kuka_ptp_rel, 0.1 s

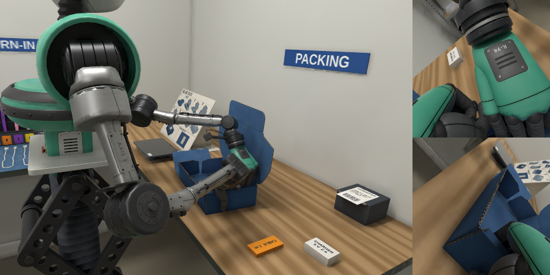R joints 4 32 -21 102 63 -64 -75, 398 -131 23, 25 4 -97, 5 100 6, 5, tips 16 36 124, 21 57 124, 4 57 124, -12 56 121, -28 60 109. L joints 47 -1 -56 62 57 -67 -43, 466 -126 69, 1 7 -100, -7 100 7, 0, tips 35 -67 100, 21 -42 63, 5 -40 64, -10 -37 59, -22 -38 55. Torso joints 371. Base. Camera -76 -847 524, 47 83 -30, 88 -48 4

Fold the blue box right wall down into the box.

R: PTP_REL {A1 0.18, A2 -0.12, A3 -0.10, A4 -0.31, A5 0.00, A6 0.01, A7 -0.10}
R: GRIP(0.0)
L: PTP_REL {A1 -0.16, A2 0.00, A3 0.04, A4 -0.78, A5 0.23, A6 0.46, A7 -0.79}
L: SET_thumb({thumb_x -1.0, thumb_y 0.6, thumb_z -0.4})
